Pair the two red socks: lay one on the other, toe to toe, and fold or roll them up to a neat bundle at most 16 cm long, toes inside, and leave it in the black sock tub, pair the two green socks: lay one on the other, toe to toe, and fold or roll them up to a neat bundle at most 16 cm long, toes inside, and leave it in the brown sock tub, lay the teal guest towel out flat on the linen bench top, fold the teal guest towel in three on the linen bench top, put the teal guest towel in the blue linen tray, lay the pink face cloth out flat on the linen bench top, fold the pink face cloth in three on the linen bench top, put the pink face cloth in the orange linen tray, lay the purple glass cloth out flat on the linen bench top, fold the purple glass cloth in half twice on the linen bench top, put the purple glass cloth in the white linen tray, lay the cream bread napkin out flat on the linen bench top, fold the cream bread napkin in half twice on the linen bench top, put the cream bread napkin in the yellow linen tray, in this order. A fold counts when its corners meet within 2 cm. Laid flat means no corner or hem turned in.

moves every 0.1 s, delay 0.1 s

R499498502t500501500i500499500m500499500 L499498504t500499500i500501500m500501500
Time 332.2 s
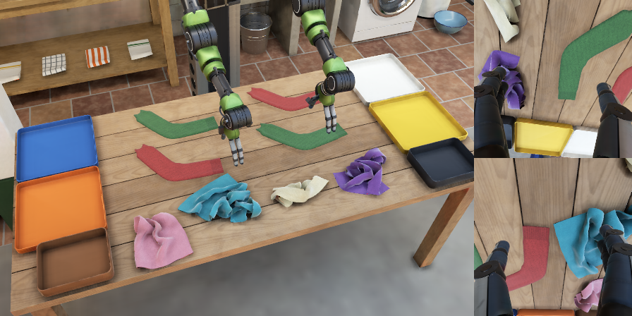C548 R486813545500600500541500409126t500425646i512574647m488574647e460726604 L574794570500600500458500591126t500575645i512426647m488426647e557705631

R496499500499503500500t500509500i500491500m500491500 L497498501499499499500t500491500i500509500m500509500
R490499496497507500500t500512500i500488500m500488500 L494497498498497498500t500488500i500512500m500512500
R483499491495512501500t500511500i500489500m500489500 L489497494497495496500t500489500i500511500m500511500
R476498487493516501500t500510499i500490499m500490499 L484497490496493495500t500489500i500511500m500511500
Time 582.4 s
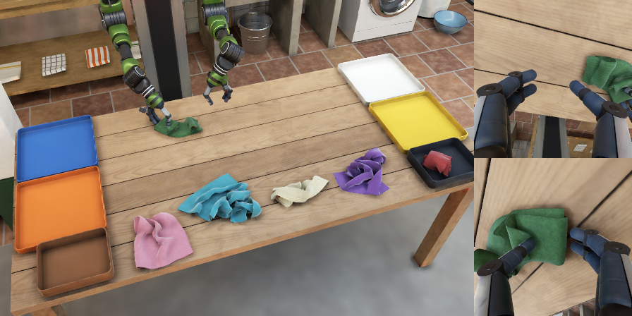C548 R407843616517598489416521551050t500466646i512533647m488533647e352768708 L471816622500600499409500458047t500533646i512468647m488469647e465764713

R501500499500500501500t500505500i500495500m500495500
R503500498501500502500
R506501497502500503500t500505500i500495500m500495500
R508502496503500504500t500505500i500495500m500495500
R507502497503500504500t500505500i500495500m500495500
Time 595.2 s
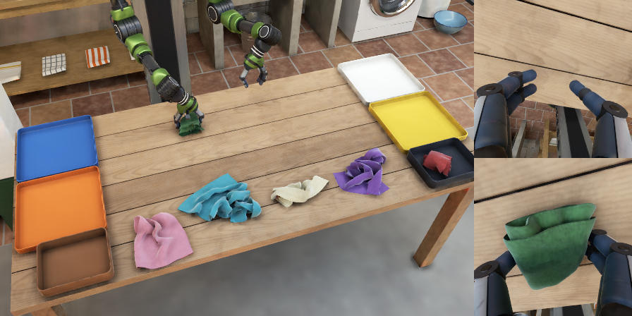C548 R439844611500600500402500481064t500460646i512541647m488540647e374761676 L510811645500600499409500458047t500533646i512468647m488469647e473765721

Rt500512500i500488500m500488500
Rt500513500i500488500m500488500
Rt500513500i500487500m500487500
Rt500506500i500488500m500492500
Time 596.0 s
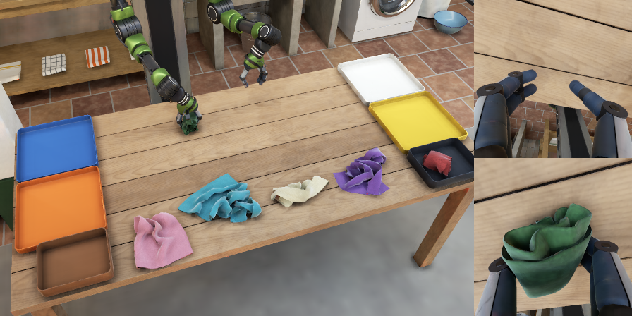C548 R439844611500600500402500481023t500480646i512520647m488520647e374761676 L510811645500600499409500458047t500533646i512468647m488469647e473765721

Rt500509497
hold
Ri500495499
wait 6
R499494501
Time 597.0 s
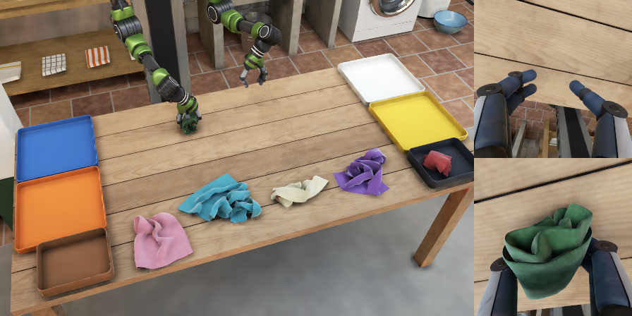C548 R439844611500600500402500481017t500484645i512518646m488518646e374761676 L510811645500600499409500458047t500533646i512468647m488469647e473765721

R499489501
R499481501
R499476501
R499472501
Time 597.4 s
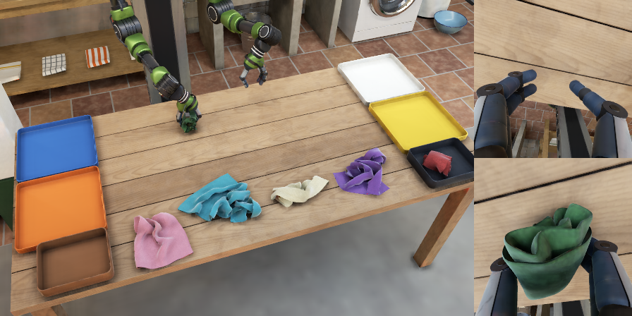C548 R439840611500600500402500481017t500484645i512518646m488518646e373762677 L510811645500600499409500458047t500533646i512468647m488469647e473765721

R499472501
R500475501
R500481501
hold
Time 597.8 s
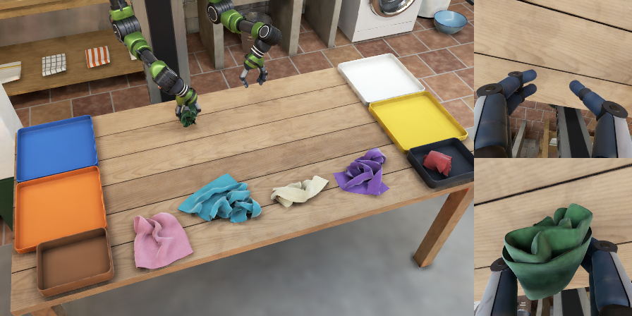C548 R439832611500600500402500481017t500484645i512518646m488518646e372763678 L510811645500600499409500458047t500533646i512468647m488469647e473765721

R499494501
hold
hold
hold
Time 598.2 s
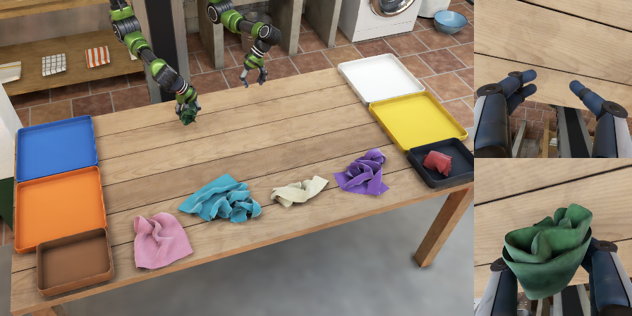C548 R439830612500600500402500481017t500484645i512518646m488518646e372763679 L510811645500600499409500458047t500533646i512468647m488469647e473765721

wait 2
B501498501
B502497502
B503496503
B504495504
B505494505
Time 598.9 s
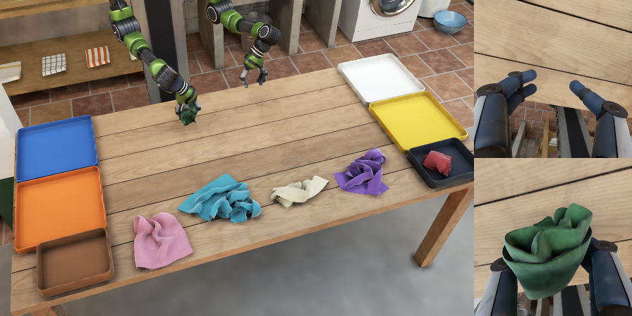C548 R439830611500600500402500481017t500484645i512518646m488518646e372763677 L510811645500600499410500457047t500533646i512468647m488469647e472765720

B505493505
B506492505
B506492506
B506492506
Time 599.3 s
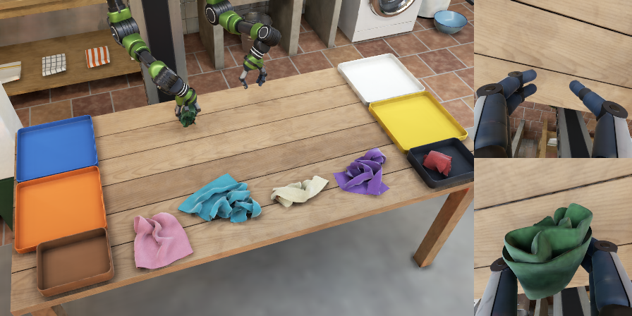C548 R439830608500600500402500479017t500484645i512518646m488518646e370763674 L509811643500600499410500456047t500533646i512468647m488469647e471765718

B506492506
B506492506
B506493505
B506493505
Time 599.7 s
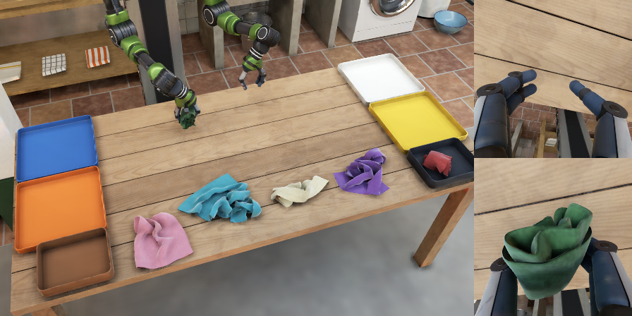C548 R439830605500600500403500478017t500484645i512518646m488518646e369763670 L508811642500600499411500454047t500533646i512468647m488469647e468765716

B505493505
B504494505
B503495504
L499499502 B503496503
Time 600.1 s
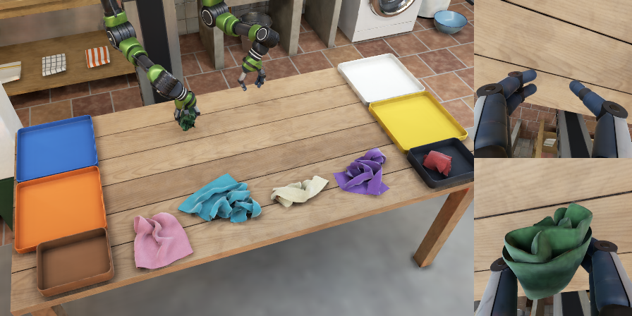C548 R439830603500600500403500476017t500484645i512518646m488517646e368763666 L508811640500600500412500453047t500533646i512468647m488469647e467765714

hold
B501499501
hold
B501499501
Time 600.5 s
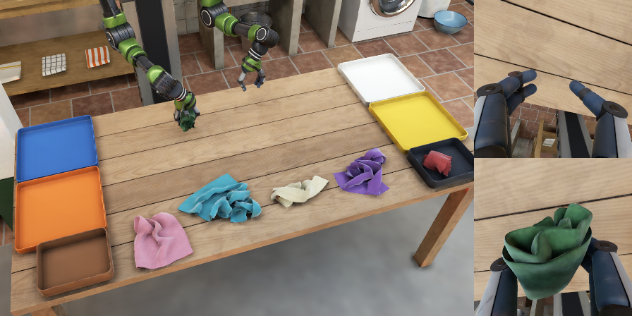C548 R438830602500600500403500476017t500484645i512518646m488517646e368763665 L508811640500600499412500452047t500533646i512468647m488469647e466765713

B502498501
B503496502
B503495503
B504494504
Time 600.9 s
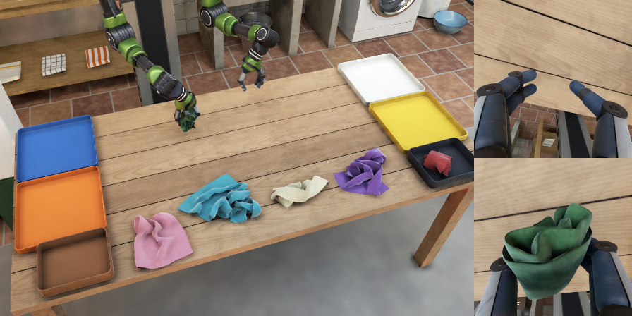C548 R439830601500600500403500475017t500484645i512518646m488517646e367763664 L508811640500600499412500452047t500533646i512468647m488469647e465765712

B505494505
B506493505
B506492505
B506492506
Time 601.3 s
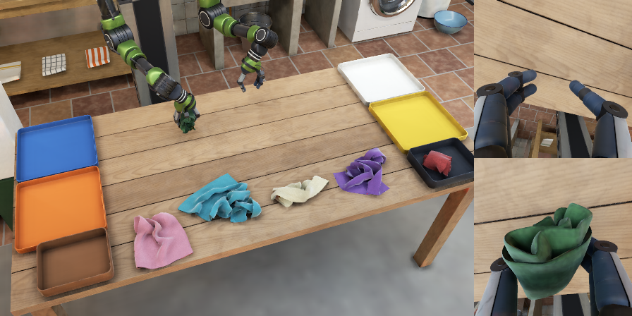C548 R439830599500600500403500474017t500484645i512518646m488517646e367763660 L507811638500600499413500451047t500533646i512468647m488469647e464765710

B506492506
B506492506
B506492506
B505493506
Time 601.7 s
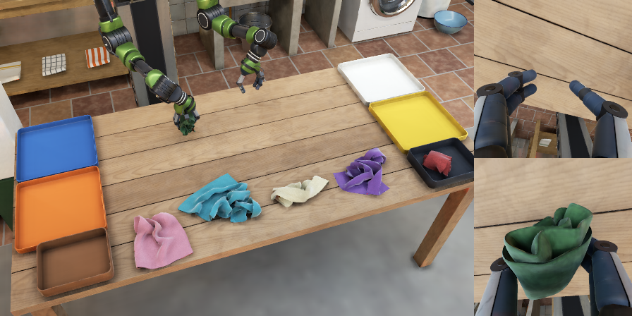C548 R438830596500600500404500472017t500484645i512518646m488517646e365763656 L506811636500600499414500449047t500533646i512468647m488469647e462765708

B505494505
B505494504
Rm500495498 B504495503
B503496503
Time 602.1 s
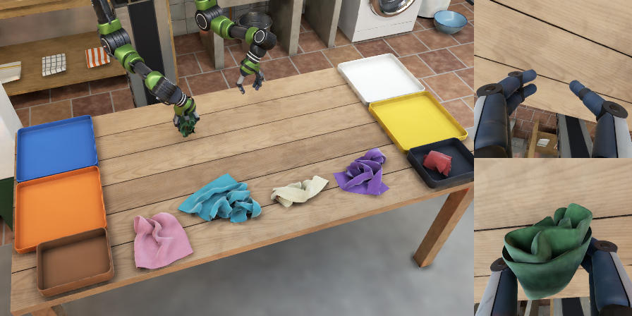C548 R439830593500600500404500471017t500484645i512518646m488517646e365763653 L506811635500600499415500448047t500533646i512468647m488469647e460765706

B502497502
Rm500495499
B500499501
B501499501
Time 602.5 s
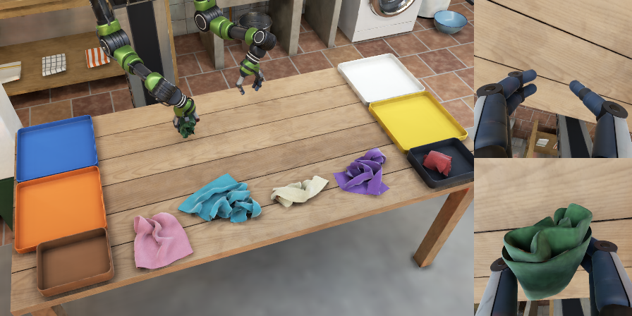C548 R439830592500600500405500470016t500484645i512518646m488517646e364763651 L505811634500600500415500447047t500533646i512468647m488469647e460765705

B502498502
B502497502
R499500499t500506498 B503496503
B504495504
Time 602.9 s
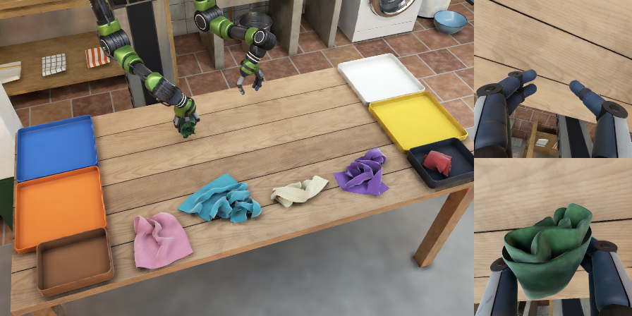C548 R439830592500600500405500470016t500484645i512518646m488517646e364763650 L505811634500600499415500447047t500533646i512468647m488469647e459765704

B505493505
B505493505
B506493505
B506492506
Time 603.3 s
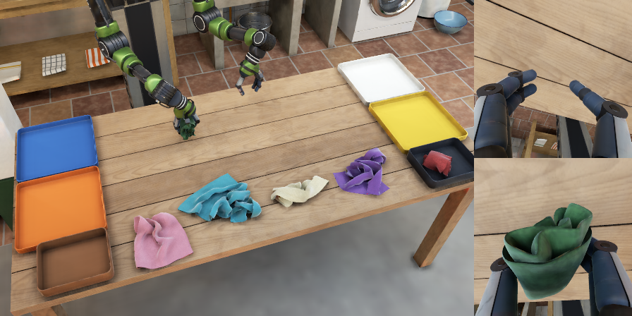C548 R439830589500600500405500468016t500484645i512518646m488517646e363763647 L505811633500600499416500446047t500533646i512468647m488469647e458765702

B506491506
B506492506
B506493506
B506493505
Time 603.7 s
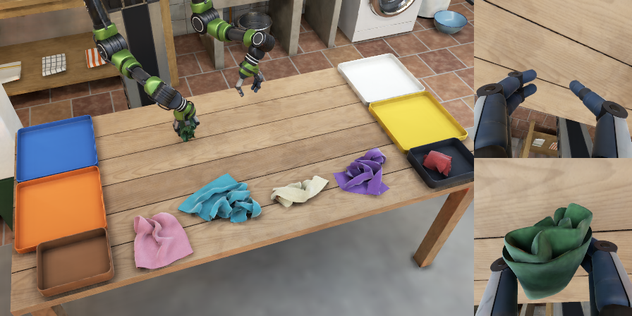C548 R439830586500600500406500467016t500484645i512518646m488517646e363763642 L504811631500600499417500444047t500533646i512468647m488469647e456765700

B505493505
B505493505
B504494504
B503496503
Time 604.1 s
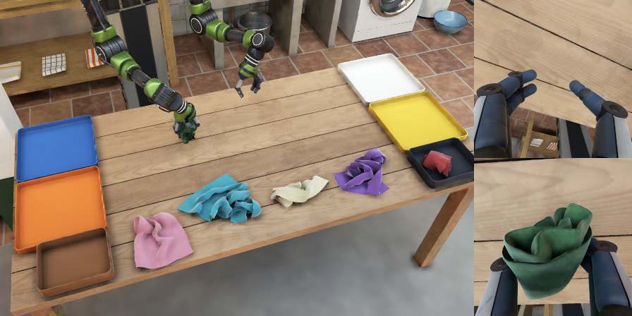C548 R439830584500600500406500465016t500484645i512518646m488517646e362763639 L504811629500600499418500443047t500533646i512468647m488469647e454765697

B502497502
B502498502
hold
B501499500
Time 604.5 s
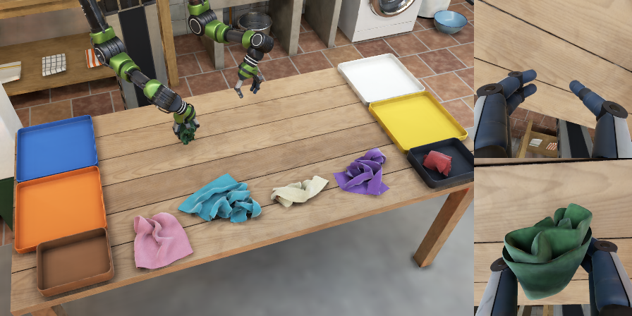C548 R439830583500600500407500464016t500484645i512518646m488517646e362763637 L503811629500600499418500442047t500533646i512468647m488469647e454765696

B501498501
B502497502
B503496503
B504495504
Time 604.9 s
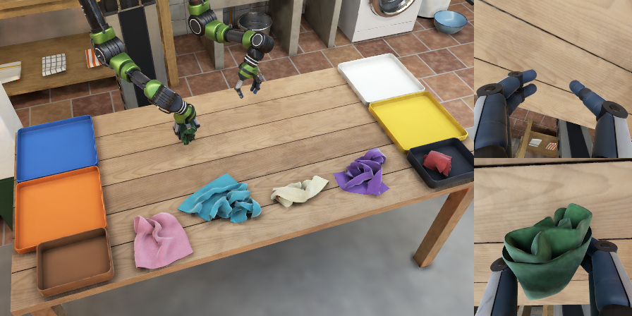C548 R440830582500600500407500464016t500484645i512518646m488517646e362763636 L504811628500600499419500442047t500533646i512468647m488469647e453765696

B504494504
B505493505
B506493505
B506493506
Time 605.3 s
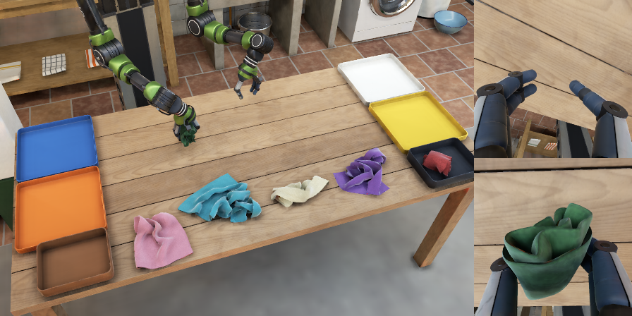C548 R440830580500600500407500463016t500484645i512518646m488517646e361763633 L503811627500600499419500441047t500533646i512468647m488469647e452765694

B506492506
B506492506
B506492506
B506492506
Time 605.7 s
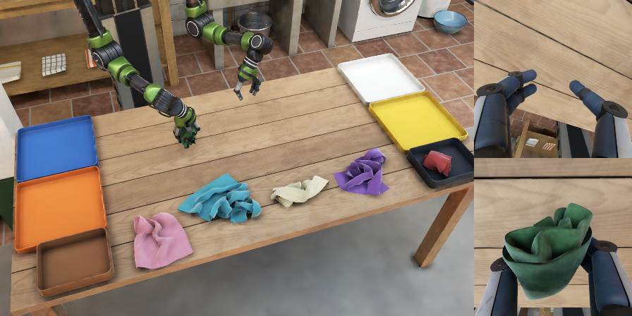C548 R440830577500600500408500461016t500484645i512518646m488517646e361763629 L503811625500600499420500439047t500533646i512468647m488469647e450765691

B505493505
B505494504
B504494504
B503495504
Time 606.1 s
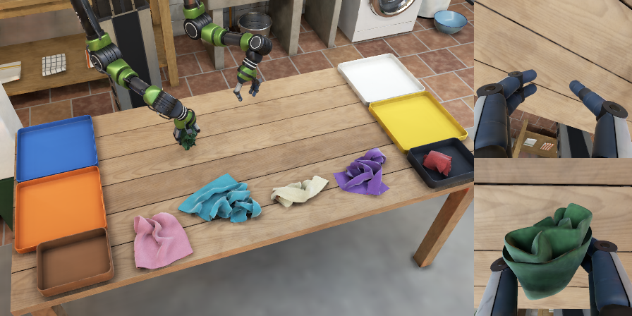C548 R441830574500600500408500460016t500484645i512518646m488517646e360763625 L502811624500600499421500438047t500533646i512468647m488469647e449765689

B502497503
B502498501
hold
hold
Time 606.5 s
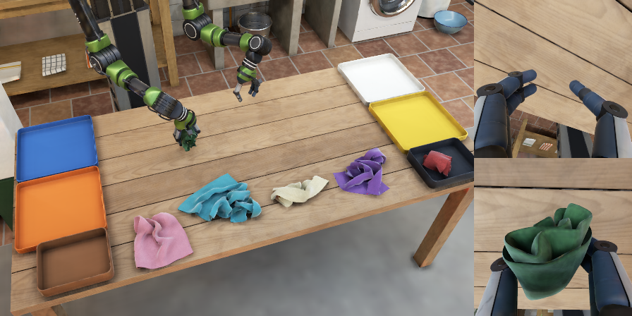C548 R441830573500600500409500459016t500484645i512518646m488517646e360763623 L502811623500600499422500438047t500533646i512468647m488469647e448765688

B501499501
B502497502
B503496503
B504495504
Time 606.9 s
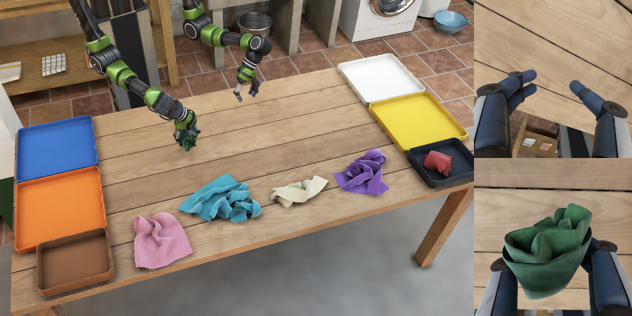C548 R441830573500600500409500459016t500484645i512518646m488517646e360763622 L502811623500600499422500437047t500533646i512468647m488469647e448765687

Ri500495498 B505494505
B505493505
B505493505
B506492505
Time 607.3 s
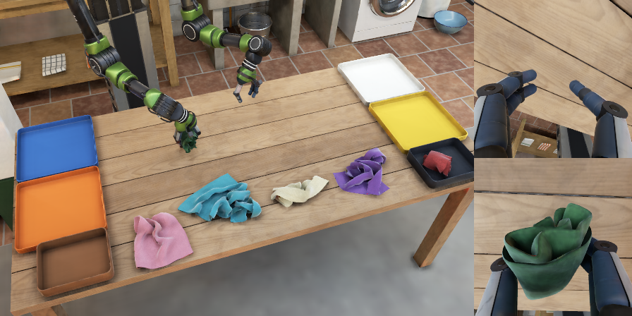C548 R441830571500600500410500457016t500484645i512517646m488517646e360763619 L502811621500600499423500436047t500533646i512468647m488469647e447765685

Ri500496499 B506492506
B506492506
B506492506
B506492506
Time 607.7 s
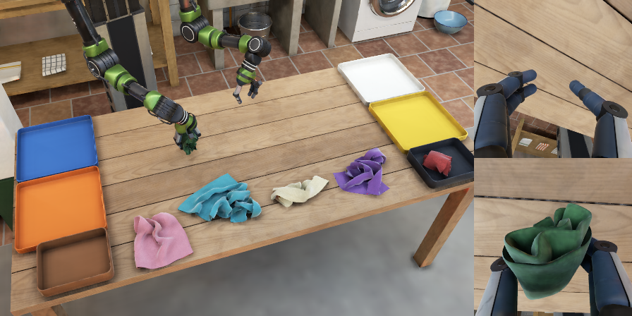C548 R442830568500600500410500456016t500484645i512517646m488517646e359763615 L501811620500600499424500435047t500533646i512468647m488469647e445765682

B506493505
B505493505
B504494504
B503495504
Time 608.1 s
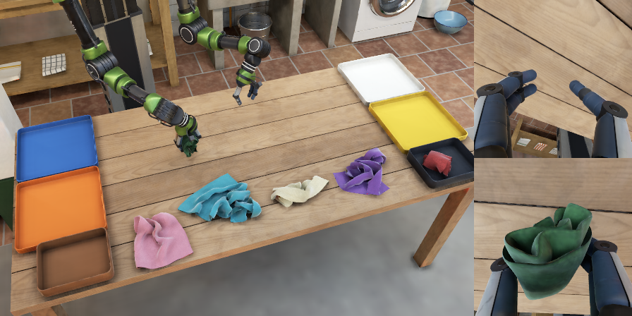C548 R442830565500600500411500454016t500484645i512517646m488517646e359763610 L501811618500600499425500434047t500533646i512468647m488469647e444765680

B503496503
hold
B501499501
hold
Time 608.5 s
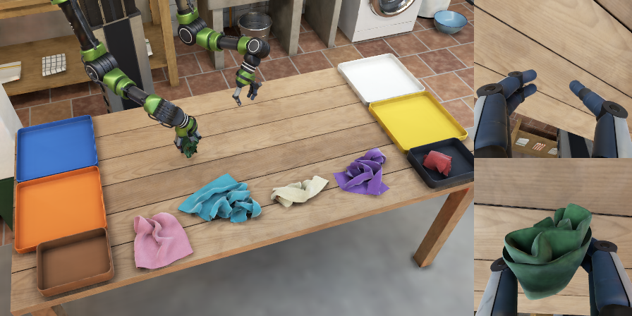C548 R443830564500600500411500454016t500484645i512517646m488517646e359763609 L501811617500600499426500433047t500533646i512468647m488469647e443765678

B501499501
B502498502
B503496503
B504495503
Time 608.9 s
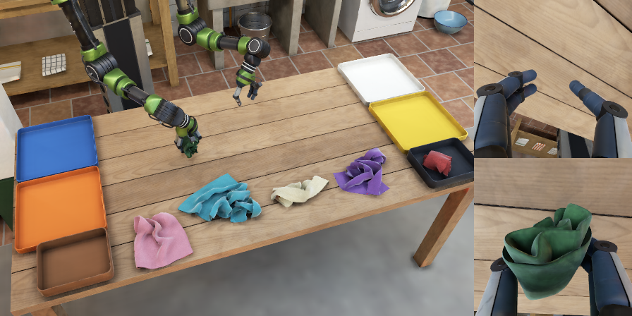C548 R443830564500600500412500453016t500484645i512517646m488517646e359763608 L501811617500600499426500433047t500533646i512468647m488469647e443765678

B505494504
B505493505
B505492505
B506492506
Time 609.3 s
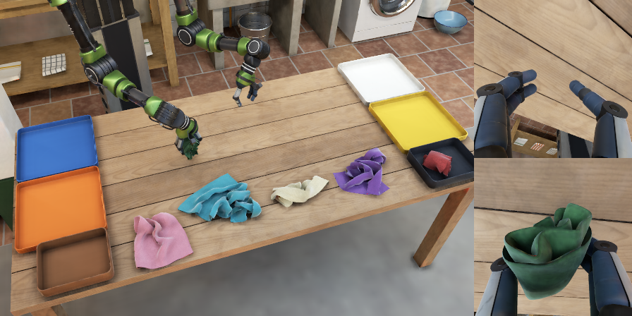C548 R444830561500600500412500452016t500484645i512517646m488517646e359763604 L501811615500600500427500432047t500533646i512468647m488469647e442765676

B506492506
B506492506
B506492505
B506493505
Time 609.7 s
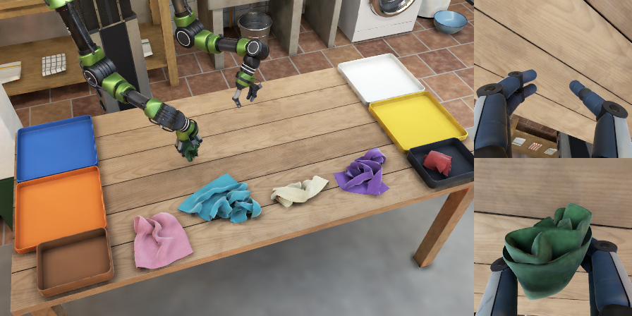C548 R444830558500600500413500451016t500484645i512517646m488517646e359763600 L500811614500600499428500431047t500533646i512468647m488469647e441765673

B505494505
B504494505
B503495504
B503496503
